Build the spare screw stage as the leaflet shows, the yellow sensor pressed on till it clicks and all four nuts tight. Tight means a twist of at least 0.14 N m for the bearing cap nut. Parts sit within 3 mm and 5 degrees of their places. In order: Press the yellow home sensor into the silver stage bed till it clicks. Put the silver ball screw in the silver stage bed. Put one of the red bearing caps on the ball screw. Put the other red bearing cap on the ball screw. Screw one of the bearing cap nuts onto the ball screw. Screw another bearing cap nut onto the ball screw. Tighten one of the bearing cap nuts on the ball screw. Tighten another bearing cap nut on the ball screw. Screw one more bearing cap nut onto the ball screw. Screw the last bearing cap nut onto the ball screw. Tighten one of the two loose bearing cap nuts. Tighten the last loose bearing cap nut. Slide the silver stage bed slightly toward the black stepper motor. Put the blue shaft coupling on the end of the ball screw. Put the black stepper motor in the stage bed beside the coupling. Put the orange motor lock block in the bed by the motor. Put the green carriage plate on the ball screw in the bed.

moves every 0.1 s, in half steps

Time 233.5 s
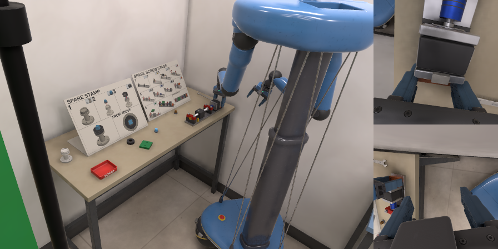C532 R617704656472588538583542464084e681672572 L568732686500600500423500564053e566663607

L500500498500500500510
L500500498500500500509
hold
hold
hold
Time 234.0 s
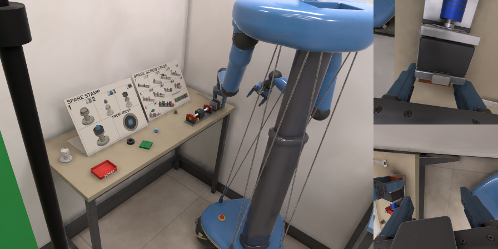C532 R617704656472588538583542464084e681672572 L568732686500600500423500564062e566663607

hold
L500494500
L500482500
L500462500
L500438500
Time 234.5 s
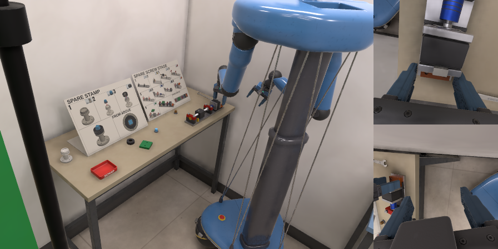C532 R617704656472588538583542464084e681672572 L568726686500600500423500564062e566663606

L495422495500498500514
L486416487500494502500
L471422470499486504500
L450438445501474506500
L432458423501464506500
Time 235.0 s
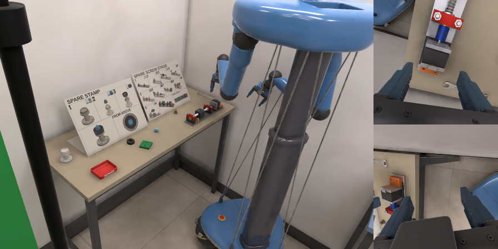C532 R617704656472588538583542464084e681672572 L559706677497600501415496552076e564666600

L422476411503460507500
L417488406504458509500
L415494405504456509500
L415494405504456509500
L415494405504456509500
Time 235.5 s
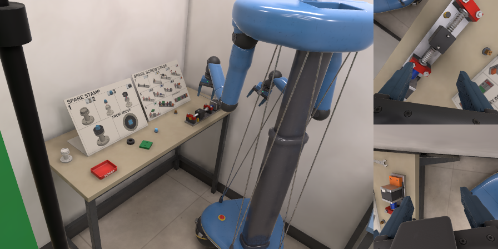C532 R617704656472588538583542464084e681672572 L537703652489599503402489514076e562672579

L415494405506456509500
L415498407508456510500
L415502405508456510500
L415504405508456510500
L415510405509456508500
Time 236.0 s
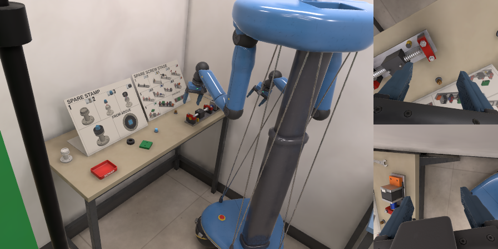C532 R617704656472588538583542464084e681672572 L513703627480598505406482472076e566673563

L415516405511456508500
L415520405513456509500
L417524408513458509500
L419528408513458509500
L417532408513458509500
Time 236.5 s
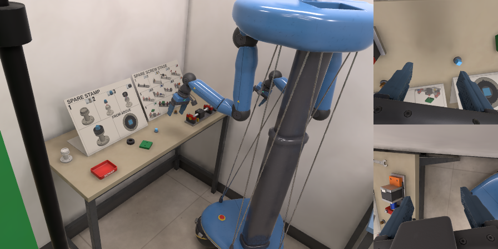C532 R617704656472588538583542464084e681672572 L491709602472596508425483436076e574673559

L417534408513460509500
L418534410513460507500
L419534408515460507500
L417534408517460507500
L420534409517460507500
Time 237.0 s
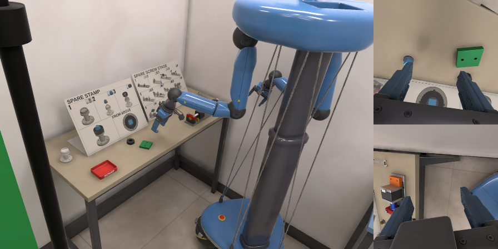C532 R617704656472588538583542464084e681672572 L468718577463593510455492411076e570673564

L422532413515462507500
L433528425513468505500
L454520446509476504500
L472510468505486503500
L489504485
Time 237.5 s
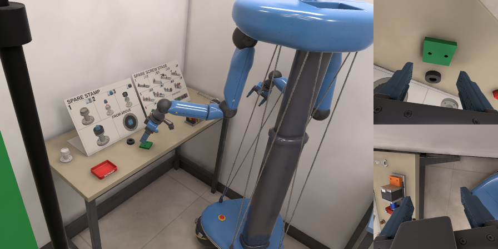C532 R617704656472588538583542464084e681672572 L455724563458590511475500403076e559673564

hold
hold
hold
L500508502500498500500
L500516502
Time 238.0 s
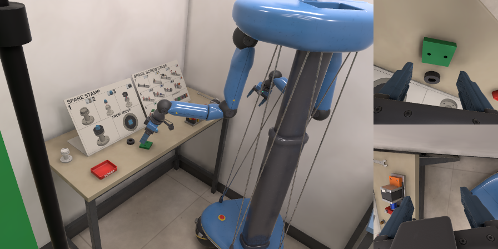C532 R617704656472588538583542464084e681672572 L455725563458590510476500403076e559673564

L500528502
L500538502
L500536502
L500528500
L500520500
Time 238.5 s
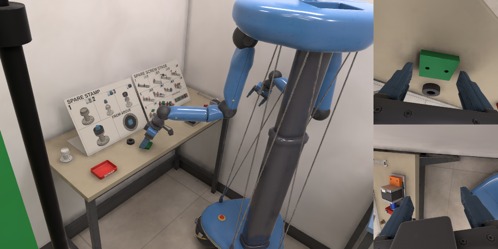C532 R617704656472588538583542464084e681672572 L455734563458590510476500403076e559673564

L502512500
L500504500
hold
L500500500
L502500500500500500460
L502500500500500500460
L500500500500500500460
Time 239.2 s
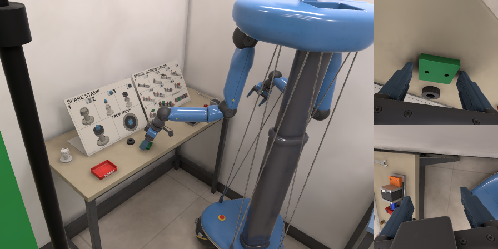C532 R617704656472588538583542464084e681672572 L455735563458590510476500403076e559673564

hold
L500500500500500500460
L500500500500500500460
L500500500500500500490
L500500500500500500490
L500500500500500500490
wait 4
L500482500
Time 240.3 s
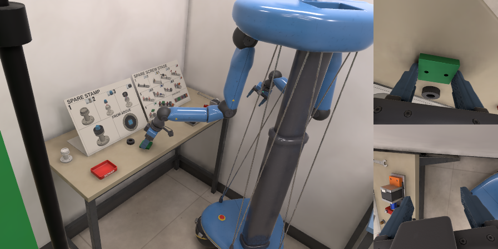C532 R617704656472588538583542464084e681672572 L455735563458590510476500403057e559673564

L503464507
L515452538500504500500
L528452575500510500500
L537460601500512500500
L541468612500512498500
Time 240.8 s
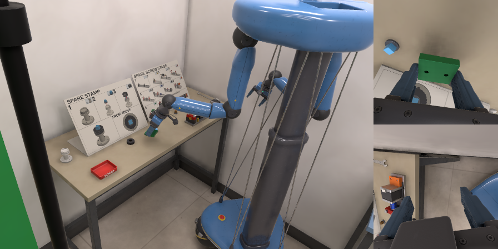C532 R617704656472588538583542464084e681672572 L461724580459590512470499405057e564673565

L544472615500514498500
L546474615502516498500
L553476613502516498500
L562478606502514500500
L572480600502514500500
